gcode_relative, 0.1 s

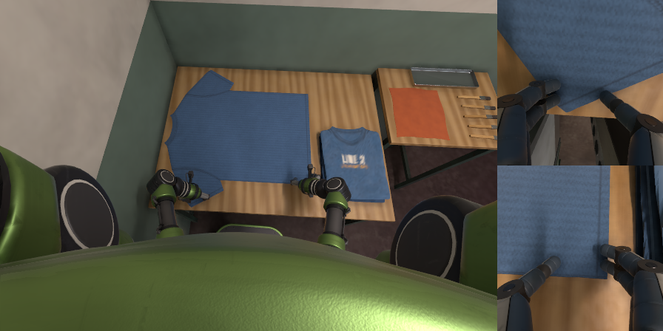R 398 -220 20, 50 1 -87, 15 -98 8, 52, tips 0 -35 145, 12 34 147, -12 34 147. L 276 246 18, 0 0 -100, 1 -100 0, 51, tips 0 35 145, 12 -34 146, -12 -34 146. Base. Camera 85 4 987, 35 3 -94, 7 -100 0

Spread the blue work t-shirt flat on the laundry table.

T1 G91 G1 X-0.1 Y1.7 Z0.0 A-0.1 B0.0 C0.6 S41.8
T2 G91 G1 X0.0 Y0.0 Z-0.5 A0.0 B0.0 C0.0 S41.4
